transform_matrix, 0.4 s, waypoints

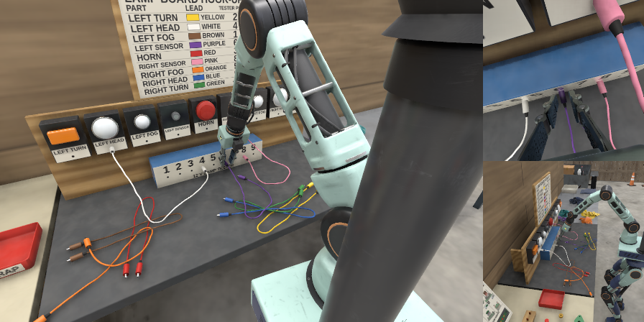R 646 54 61, 43 6 -90, 15 -99 0, 28. Base. Camera -158 268 558, 81 -28 -52, -33 -94 -1
matrix: 0.889 0.146 0.433 0.646 0.131 -0.989 0.065 0.054 0.438 -0.001 -0.899 0.061; gripper: 0.028
base: 0.000 0.000 0.000

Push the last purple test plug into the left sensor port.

matrix: 0.878 0.202 0.435 0.617 0.181 -0.979 0.089 0.049 0.444 0.000 -0.896 0.096
